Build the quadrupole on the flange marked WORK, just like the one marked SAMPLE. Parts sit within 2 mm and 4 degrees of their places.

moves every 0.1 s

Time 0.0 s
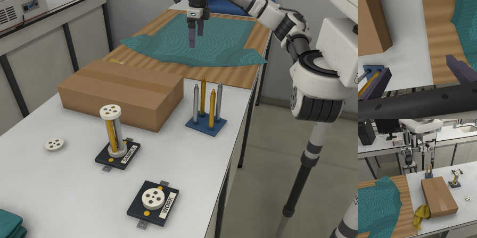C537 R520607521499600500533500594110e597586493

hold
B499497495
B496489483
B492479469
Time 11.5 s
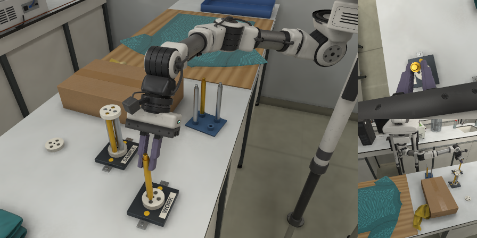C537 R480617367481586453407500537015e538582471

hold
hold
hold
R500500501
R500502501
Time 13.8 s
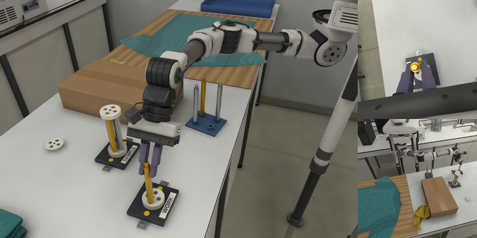C537 R480624368481586453407499537015e538585472

hold
hold
hold
hold
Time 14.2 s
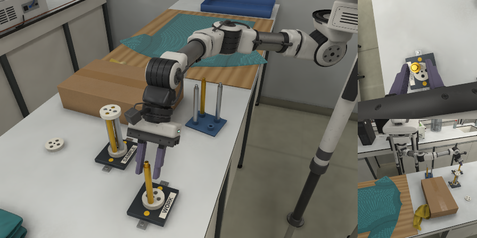C537 R480624368481586454407499537032e538585472

R501498503
R503495509
R506491516
R508487523500501500500
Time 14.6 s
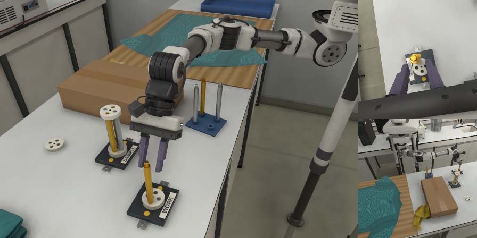C537 R482621373481586454407499537032e537583477

R511484531
R515482539500502500500
R518482545500503500500
R519483548500503500500
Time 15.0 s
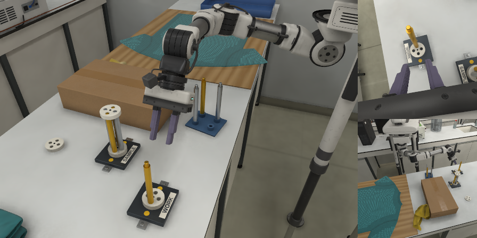C537 R489614390478586454409499541032e539578495

R520485549500503499500
R520487549500504499500
R519489549500504499500
R519491550500504499500
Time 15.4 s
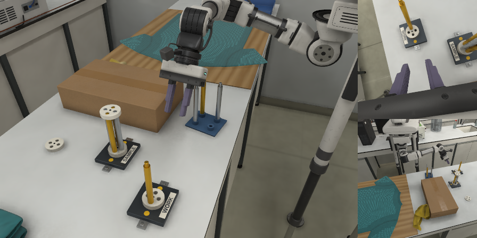C537 R498609410476586455411499546032e545574516

R520492550500504499500e521499547
R520494551500504500500
R520496551500504500500
R520498551500504499500
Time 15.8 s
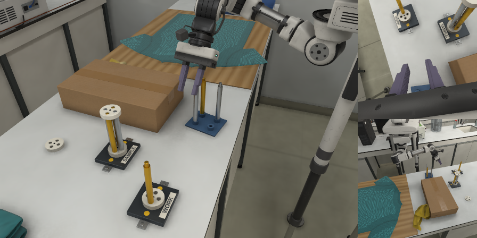C537 R507607431473586456414499551032e556573536

R520500551500504499500
R520502551500504499500
R519504549500503499500
R518505546501503500500
